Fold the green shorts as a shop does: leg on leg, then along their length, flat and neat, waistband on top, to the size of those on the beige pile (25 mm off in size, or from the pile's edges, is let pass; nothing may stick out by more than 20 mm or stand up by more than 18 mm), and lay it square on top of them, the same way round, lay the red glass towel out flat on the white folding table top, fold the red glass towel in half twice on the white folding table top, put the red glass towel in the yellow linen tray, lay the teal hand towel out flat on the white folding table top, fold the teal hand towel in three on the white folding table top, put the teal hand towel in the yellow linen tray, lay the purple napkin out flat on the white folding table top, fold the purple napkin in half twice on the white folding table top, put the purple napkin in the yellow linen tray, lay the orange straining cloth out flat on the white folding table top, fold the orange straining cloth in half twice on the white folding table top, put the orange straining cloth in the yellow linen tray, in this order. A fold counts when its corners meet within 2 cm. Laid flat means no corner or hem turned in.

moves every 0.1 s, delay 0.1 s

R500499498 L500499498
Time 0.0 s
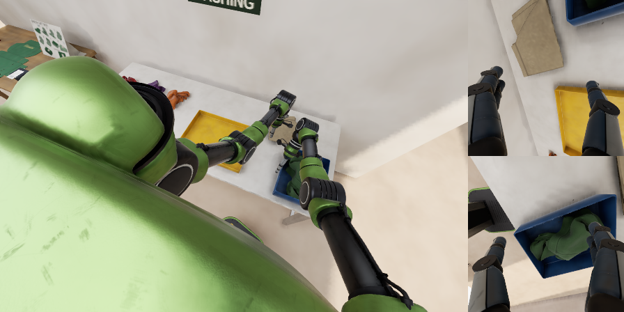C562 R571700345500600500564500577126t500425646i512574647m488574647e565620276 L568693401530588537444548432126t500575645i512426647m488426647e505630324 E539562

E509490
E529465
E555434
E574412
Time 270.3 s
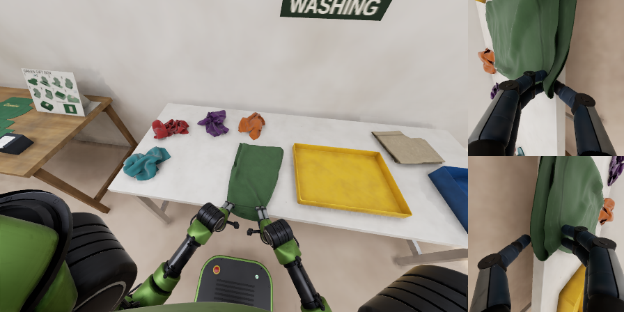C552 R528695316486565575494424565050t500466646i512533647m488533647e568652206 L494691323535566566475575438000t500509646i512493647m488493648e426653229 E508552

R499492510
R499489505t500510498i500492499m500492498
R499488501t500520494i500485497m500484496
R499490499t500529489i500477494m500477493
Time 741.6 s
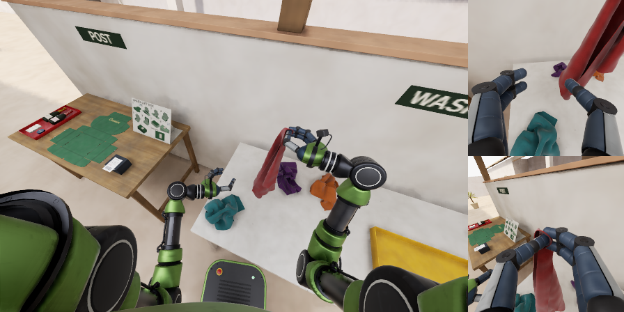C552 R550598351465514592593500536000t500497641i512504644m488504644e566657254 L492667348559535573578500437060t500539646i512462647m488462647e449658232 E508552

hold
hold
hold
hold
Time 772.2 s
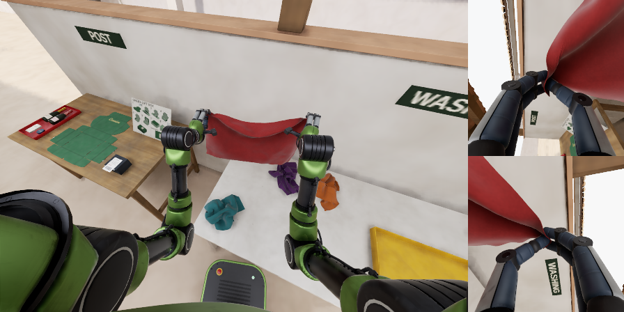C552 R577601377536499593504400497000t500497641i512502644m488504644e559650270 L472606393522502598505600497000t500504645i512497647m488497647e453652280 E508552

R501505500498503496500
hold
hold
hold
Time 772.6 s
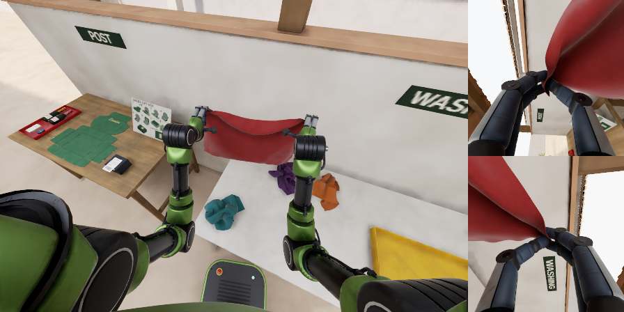C552 R578603378539500592500400500000t500497641i512502644m488504644e558650269 L471604393519500598500600500000t500504645i512497647m488497647e453651282 E508552

hold
hold
R501500499
hold
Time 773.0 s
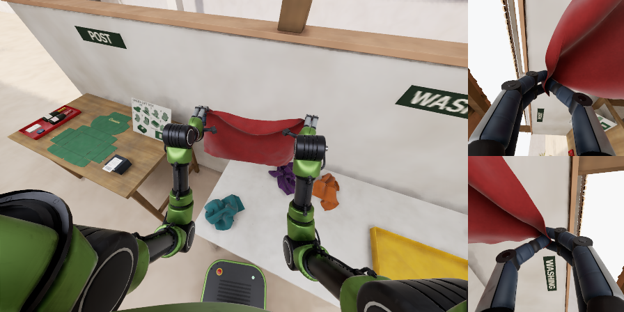C552 R578603378539500592500400500000t500497641i512502644m488504644e558650269 L471603393519500598500600500000t500504645i512497647m488497647e453651282 E508552

hold
hold
hold
hold
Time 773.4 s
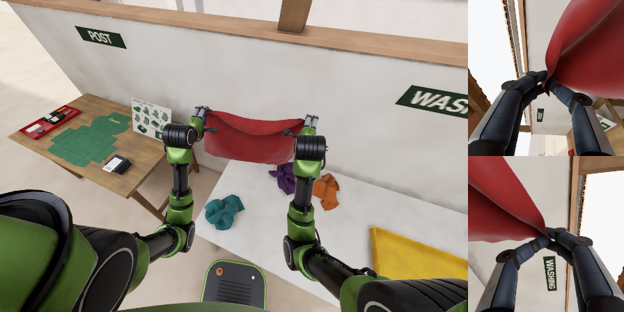C552 R578603378539500592500400500000t500497641i512502644m488504644e558650269 L471604393519500598500600500000t500504645i512497647m488497647e453651282 E508552

hold
hold
hold
hold
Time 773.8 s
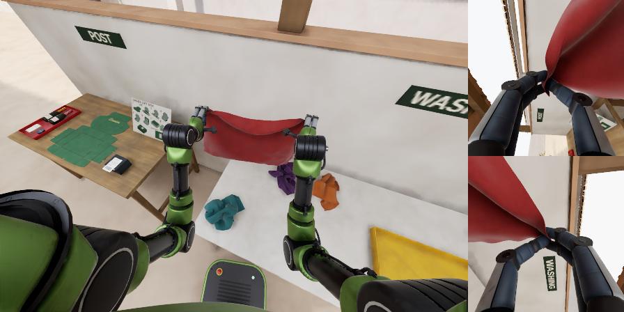C552 R578603378539500592500400500000t500497641i512502644m488504644e558650269 L471604393519500598500600500000t500504645i512497647m488497647e453651282 E508552

hold
hold
hold
hold
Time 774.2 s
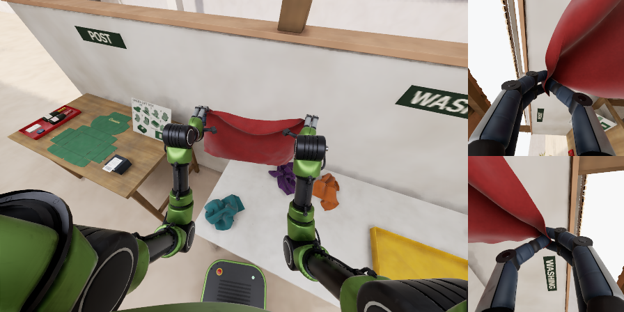C552 R578603378539500592500400500000t500497641i512502644m488504644e558650269 L471604393519500598500600500000t500504645i512497647m488497647e453651282 E508552

R501499498 L499499499
R502499498 L498499499
R503499498 L497498499
R503499499 L497498499
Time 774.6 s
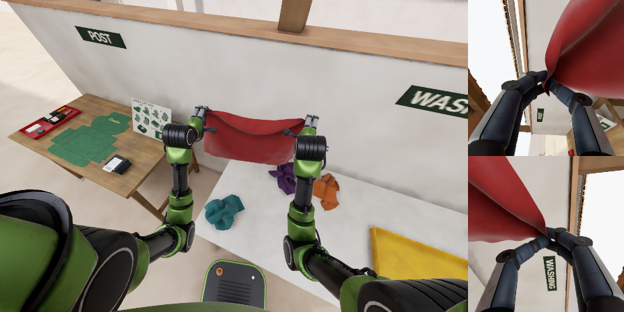C552 R578603378539500592500400500000t500497641i512502644m488504644e558650269 L471604394519500598500600500000t500504645i512497647m488497647e453651282 E508552

R504499499 L497499499
R504499499 L496499499
R504499498 L496500499
R504499498 L496499499
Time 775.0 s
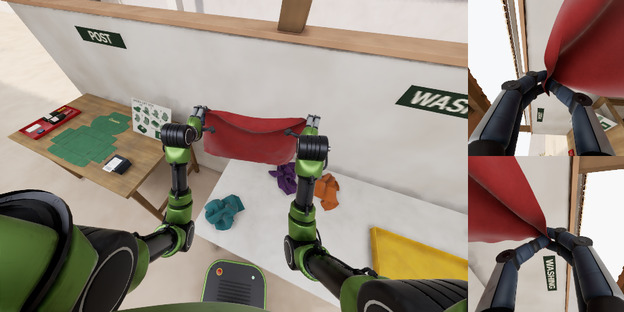C552 R580603378539500592500400500000t500497641i512502644m488504644e558650269 L470603394519500598500600500000t500504645i512497647m488497647e453651282 E508552

R504499498 L497499499
R504499498 L497499499
R504499498 L497499499
R504499498 L496499499
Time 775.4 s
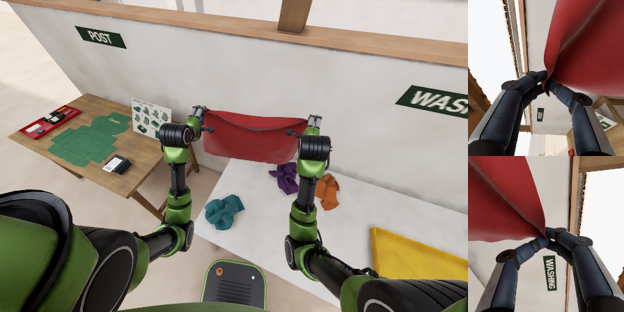C552 R581603378539500592500400500000t500497641i512502644m488504644e559650269 L468603394519500598500600500000t500504645i512497647m488497647e452651283 E508552

R504500497 L496499499
R504500497 L496499499
R503500498 L496499499
R503499498 L496499499
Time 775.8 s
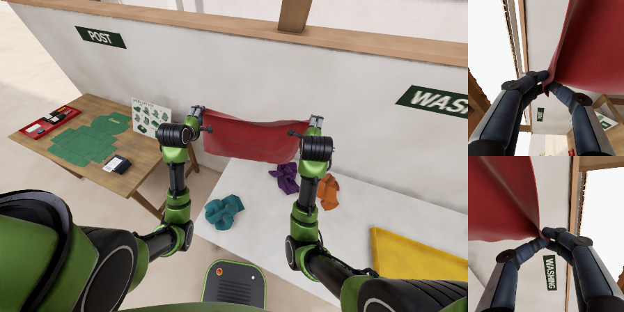C552 R583603378539500592500400500000t500497641i512502644m488504644e559651269 L467603394519500598500600500000t500504645i512497647m488497647e452651283 E508552

R504499498 L497499499
R504499498 L497499499
R505499498 L497499499
R500499498 L500499498
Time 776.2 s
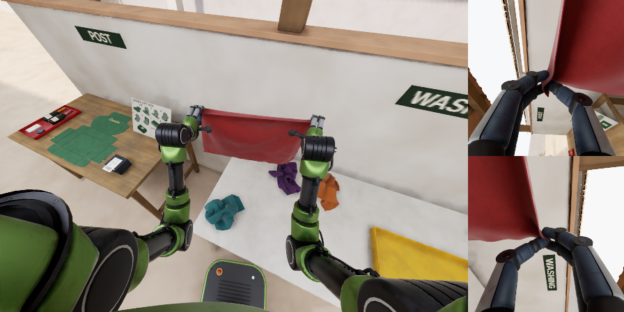C552 R584603377539500592500400500000t500497641i512502644m488504644e560651269 L466603394519500598500600500000t500504645i512497647m488497647e452651283 E508552

R499499499
hold
hold
hold
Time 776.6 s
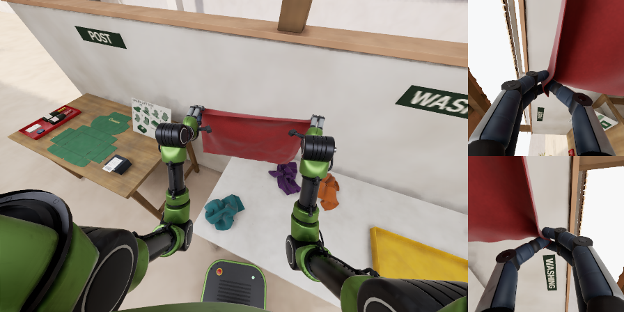C552 R583603378539500592500400500000t500497641i512502644m488504644e560651269 L466603394519500598500600500000t500504645i512497647m488497647e452651283 E508552

hold
hold
hold
hold
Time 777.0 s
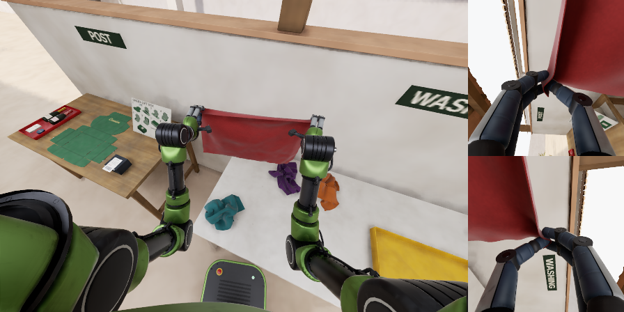C552 R583603378539500592500400500000t500497641i512502644m488504644e560651269 L466603394519500598500600500000t500504645i512497647m488497647e452651283 E508552

hold
hold
hold
hold
hold
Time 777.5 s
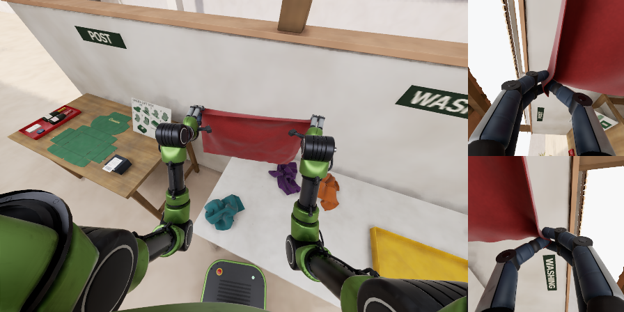C552 R583603378539500592500400500000t500497641i512502644m488504644e560651269 L466603394519500598500600500000t500504645i512497647m488497647e452651283 E508552

hold
hold
hold
hold
hold
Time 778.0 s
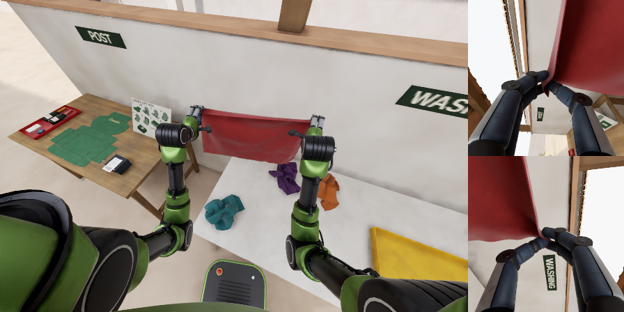C552 R583603378539500592500400500000t500497641i512502644m488504644e560651269 L466603394519500598500600500000t500504645i512497647m488497647e452651283 E508552

hold
L500500499 B499499499
B493495494
B483488486
B472480476
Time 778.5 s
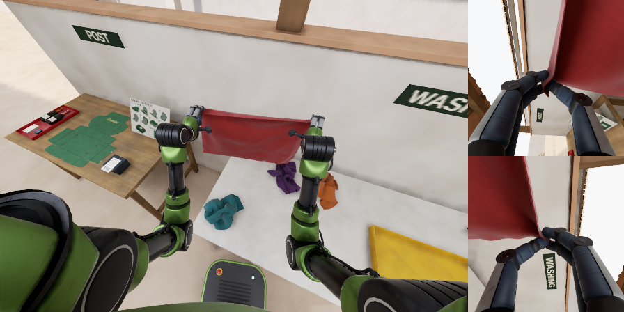C552 R585603376539500592500400500000t500497641i512502644m488504644e561650268 L468604394520501598500600499000t500504645i512497647m488497647e452651281 E508552

Lt500469479 B463474468
Li500525485 B456469462
B451466458
B449465456
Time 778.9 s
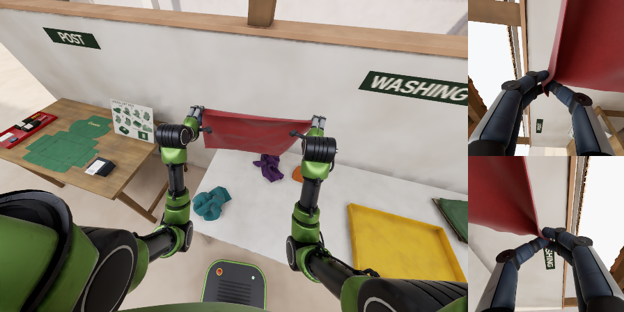C552 R586602370539500592500400500000t500497641i512503644m488504644e560649265 L469602387520500598500600500000t500504645i512497647m488497647e451650278 E508552

B451466457
B455469461
B462474467
B471480474
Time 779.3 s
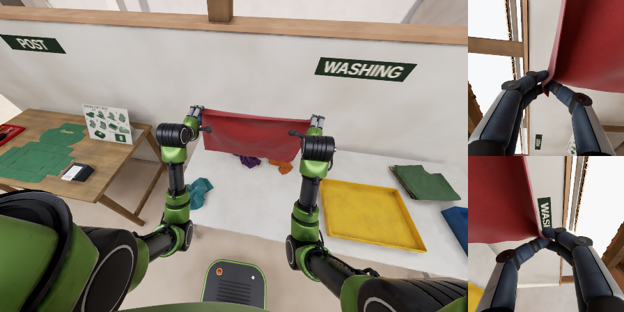C552 R587606375540499592500400499000t500497641i512503644m488504644e560653270 L470606393520500598500600500000t500504645i512497647m488497647e451654284 E508552

B482486483
B492494493
hold
hold
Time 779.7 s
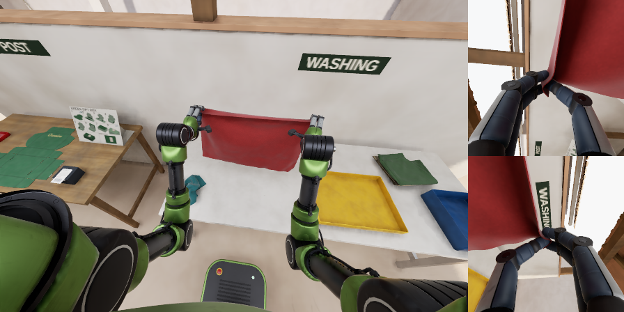C551 R580604380538499593500400499000t500497641i512503644m488504644e557651273 L463603396518500598500600500000t500504645i512497647m488497647e448652285 E508552

hold
hold
L502496493
hold
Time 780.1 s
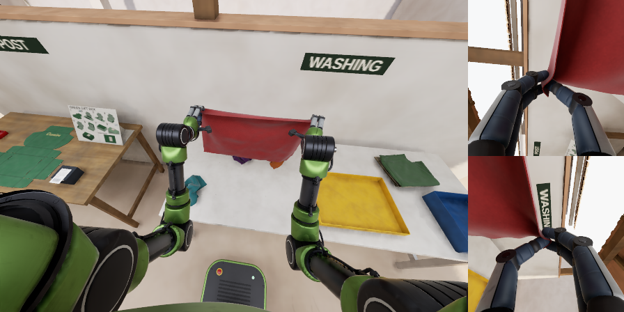C553 R581604376539500592500400500000t500497641i512503644m488504644e558651267 L464605393519500598500600500000t500504645i512497647m488497647e449652281 E508552

hold
hold
hold
hold
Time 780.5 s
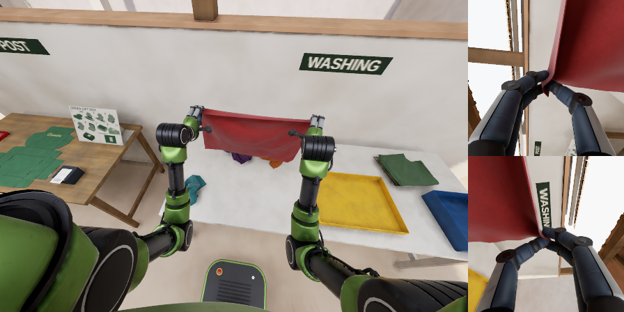C552 R579605377539500592500400500000t500497641i512503644m488504644e555652269 L462605394519500598500600500000t500504645i512497647m488497647e447653282 E508552

hold
hold
hold
R500500498 L500500498
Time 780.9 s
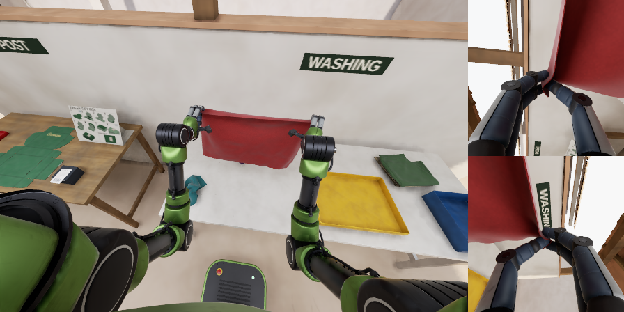C552 R579605376539500592500400500000t500497641i512503644m488504644e556652268 L462605393519500598500600500000t500504645i512497647m488497647e448653281 E508552

R500504499e500504501 L500504499e500504501
R500510500e500510501 L500510500e500510501
R500517499e500518501 L500517499e500518502
R500523499e500523500 L500523499e500523501
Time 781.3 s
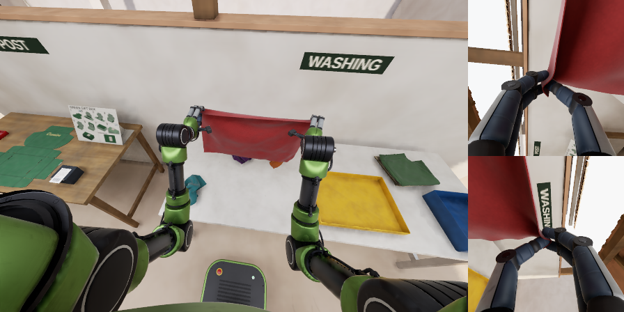C552 R579606377539500592500400500000t500497641i512503644m488504644e556652268 L462606394519500598500600500000t500504645i512497647m488497647e447653282 E508552

R500529498e500527498 L500529498e500526498
R501531498e500527497 L500530498e500527497
R501529498e500527498 L500528498e500527498
R500526499e500526500 L500526499e500526500
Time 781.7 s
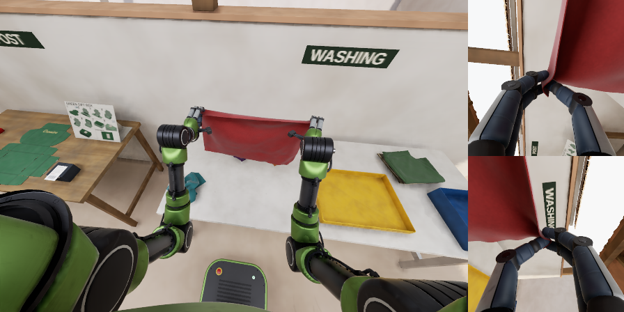C552 R581609379539500592500400500000t500497641i512503644m488504644e557654269 L464609396520500598500600500000t500504645i512497647m488497647e449654283 E508552

R500525499e500525501 L500526499e500525501
R500525499e500525501 L499526499e500525500
R500524499e500525501 L499524499e500525501
R500524498e500525501 L499524498e500525501
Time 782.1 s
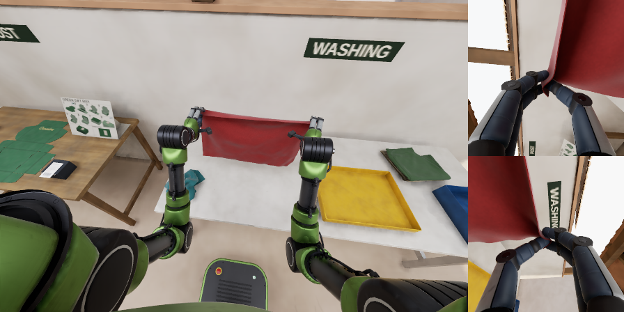C553 R581609376539500592500400500000t500497641i512503644m488504644e557654266 L464609394519500598500600500000t500504645i512497647m488497647e449655281 E508552

R500523498e500525502 L500523498e500525502
R500523498e500525502 L500524498e500525502
R501523499e500525502 L500524499e500525502
R501525499e500525501 L500525499e500525501
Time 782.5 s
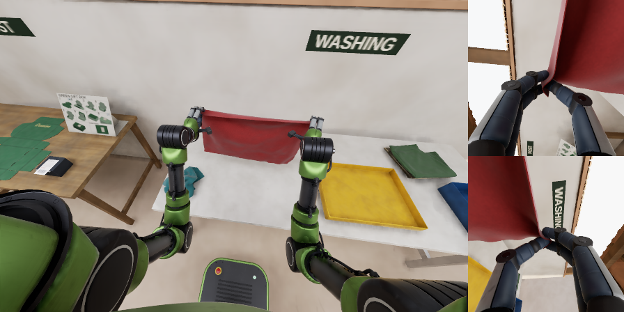C552 R577609380539500592500400500000t500497641i512503644m488504644e554654270 L460610396519500598500600500000t500504645i512497647m488497647e445655283 E508552

R501525499e500525501 L500524499e500525501
R500525499e500525500 L500525499e500525501
R500524499e500525501 L500524498e500525501
R500524499e500525501 L500524498e500525501
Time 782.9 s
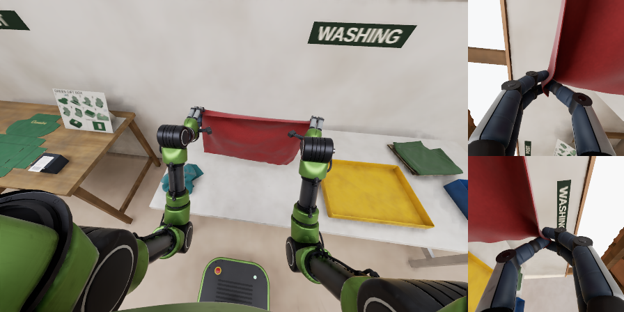C552 R585609375538500592500400500000t500497641i512503644m488504644e562654265 L468609391518500598500600500000t500504645i512497647m488497647e454655278 E508552

R500522498e500524503 L500522498e500524503
R500517498e500522506 L500517499e500522507
R500510499 L499510499
hold
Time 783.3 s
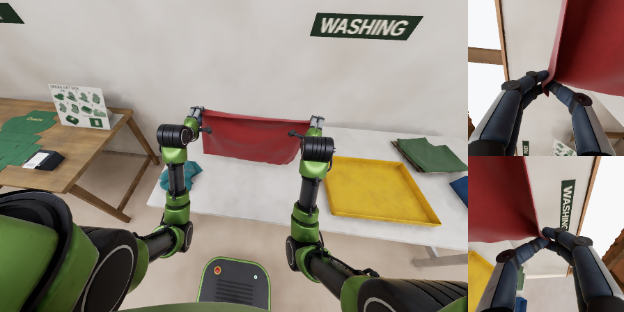C552 R581607376539499592500400500000t500497641i512503644m488504644e557653266 L464608393520500598500600500000t500504645i512497647m488497647e449654281 E508552

hold
hold
hold
hold
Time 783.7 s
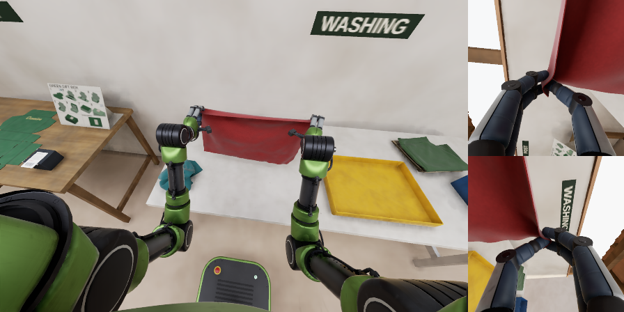C552 R581605376540499592500400500000t500497641i512503644m488504644e557652267 L465605393520500598500600500000t500504645i512497647m488497647e449653282 E508552

hold
hold
L500499499
hold
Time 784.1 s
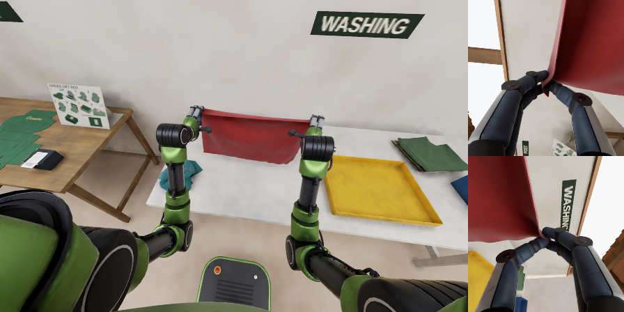C552 R581605376540500592500400500000t500497641i512503644m488504644e557652267 L465606393520500598500600500000t500504645i512497647m488497647e449653282 E508552

hold
hold
hold
hold
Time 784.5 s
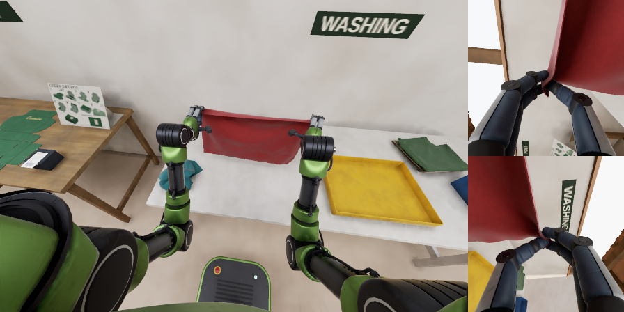C552 R581605376540500592500400500000t500497641i512503644m488504644e557652267 L465605394520500598500600500000t500504645i512497647m488497647e449653282 E508552

hold
hold
R502501503 L502500504
R504502509499500500500 L504502509
R507505518 L507504517499500500500
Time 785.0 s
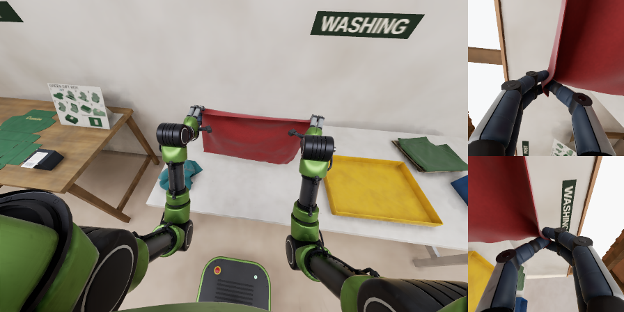C552 R582606377540500592500400500000t500497640i512503644m488504644e557652267 L465606394520500598500600500000t500504645i512497647m488497647e449653282 E508552

R510507525499499501500 L509507523498500501500
R511510528498499501500 L511509526498500501500
R512511527498499501500 L512510527498500501500
R512512525498499501500 L512512525498500501500
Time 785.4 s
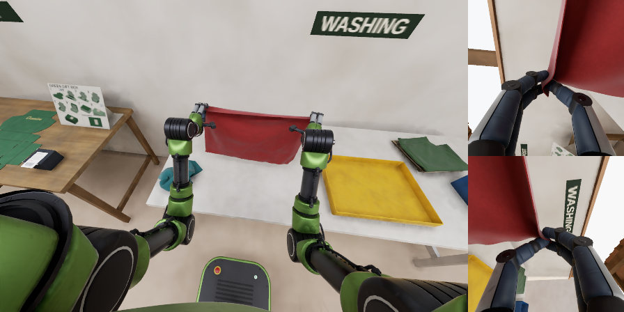C552 R585608386539502592501400502000t500498640i512503644m488504644e558650272 L468608403520502598499600498000t500504645i512496647m488497647e450651287 E508552

R513513524498499501500 L512513524498500501500
R513515523498499501500 L513514524498500500500
R514517523498499501500 L514515523498500500500
R515518522498499500500 L515516522498500500500
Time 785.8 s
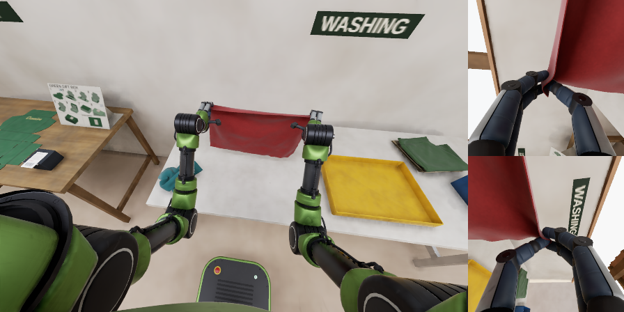C552 R590614394538505592502400504000t500498640i512503644m488504644e560648276 L473613412520505598499600495000t500504645i512496647m488497647e452649291 E508552

R515519520498498500500 L515518520498500501500
R516519518 L515520518
R515521516499498501500 L515522516498500501500
R511524512498498501500 L512525511498500500500
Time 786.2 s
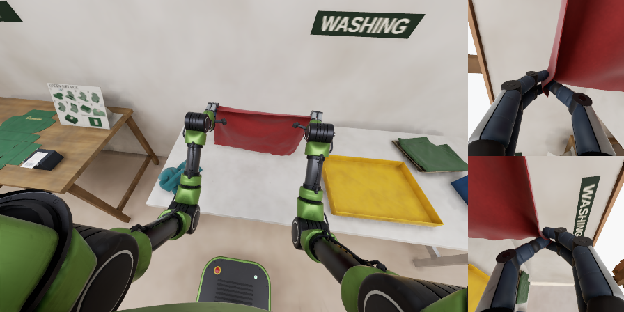C552 R595621402536506593502400506000t500498640i512503644m488504644e563647279 L478620419520507598498600493000t500504645i512496647m488497647e454647294 E508552

R508527505497498501500 L508527505497500500500
R503528496496499501500 L503529496497500500500
R500527487496500501500 L499527487496500501500
R498526481496500502500 L497525481496500501500
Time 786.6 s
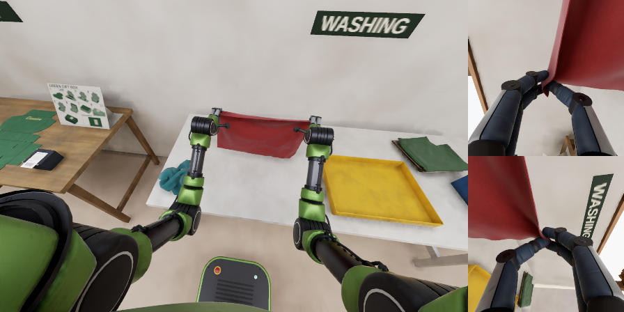C552 R597630403534510593504401510000t500498640i512503644m488504644e564647278 L481630421519511598498599490000t500504645i512496647m488497647e455647294 E508552

R497525478496500502500 L497524478496500501500
R496524477496500502500 L497523477496500501500
R496522476496500501500 L496522476496500501500
R497520475496500501500 L496521475496500501500
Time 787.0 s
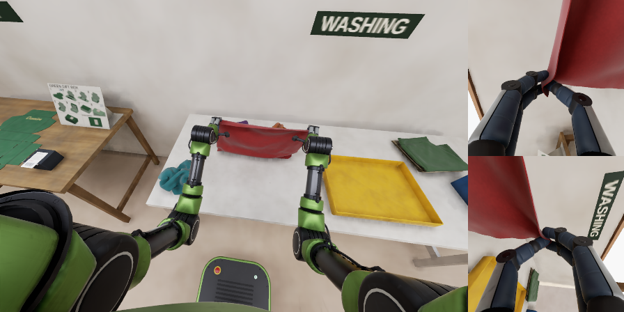C552 R596640397534516593506401515000t500498640i512503644m488504644e563650272 L480639414519516597497599485000t500504645i512496647m488497647e454651287 E508552

R497519474496500501500 L495520474496500501500
R497519473496500501500 L495519474496500501500
R496519473496500501500 L495519473496500501500
R496519473496500501500 L496519473496500501500
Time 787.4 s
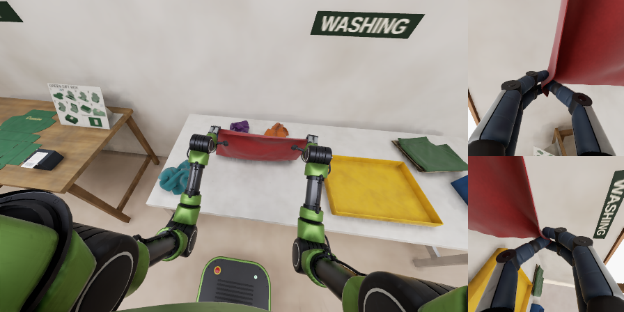C552 R595647388534521592507402519000t500498640i512503644m488504644e562653264 L478646405519521596496598480000t500504645i512496647m488497647e452654279 E508552

R496520473496500502500 L496519474496500501500
R497520473496500502500 L496520474496500501500
R497521473496500501500 L496520474496500501500
R496520474496500501500 L496520474496500501500
